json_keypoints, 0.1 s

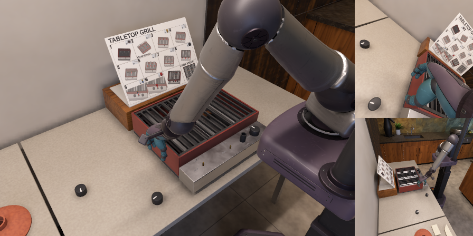R 418 294 159, 0 0 -100, 100 -7 0, 55, tips 15 12 124, 24 82 125, 6 82 125, -10 40 66, -22 39 59. Base. Camera -126 641 833, 61 -48 -64, -62 -79 1
{"arm": {"points": [418.7, 294.9, 279.2, 380.7, 296.9, 159.3, 455.7, 291.9, 159.0], "thumb": [14.6, 11.7, 124.2], "index": [24.2, 81.7, 125.3], "middle": [6.4, 82.2, 125.5], "ring": [-9.6, 40.1, 65.6], "little": [-21.5, 38.8, 59.1]}, "base": [0.0, 0.0, 0.000]}

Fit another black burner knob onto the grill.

{"arm": {"points": [430.0, 319.7, 272.7, 392.4, 317.8, 152.7, 467.8, 322.0, 152.8], "thumb": [14.7, 12.1, 124.2], "index": [24.2, 81.0, 125.3], "middle": [6.4, 81.9, 125.5], "ring": [-9.7, 40.1, 65.7], "little": [-21.3, 38.8, 59.2]}}
